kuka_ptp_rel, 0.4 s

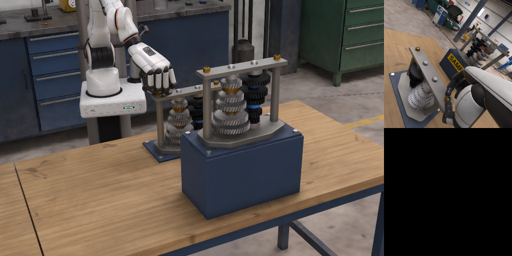R joints -11 12 93 15 55 -65, 648 208 1021, 0 1 -100, 70 72 0, 3, tips 19 49 156, 30 81 158, 9 64 101, -14 58 91, -30 57 82. Torso joints 425. Base. Camera 2315 79 1676, -90 13 -43, 16 99 -2

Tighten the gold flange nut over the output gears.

GRIP(4.6)
SET_thumb({thumb_x 2.4, thumb_y -6.7, thumb_z 1.1})
SET_index({index_x -2.5, index_y 7.2, index_z 1.5})
